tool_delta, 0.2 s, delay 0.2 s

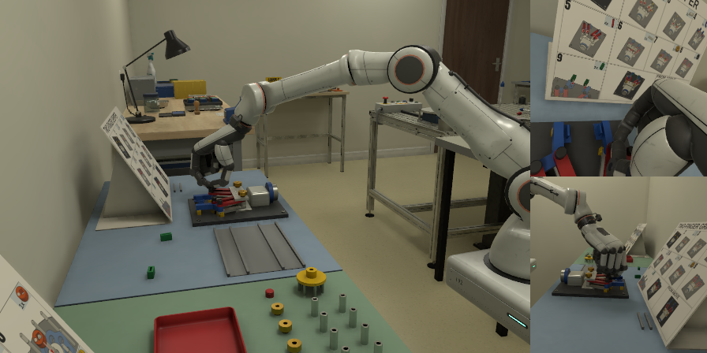R -161 390 1244, -3 100 -8, -92 0 38, 0, tips 24 57 154, 27 73 156, 10 62 91, -14 58 81, -31 59 73. Base. Camera 1264, -1 28 96, 100 2 0

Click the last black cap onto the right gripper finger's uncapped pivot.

R485503490t501506497i501493497m500502498r499503498l501500500 B500500500
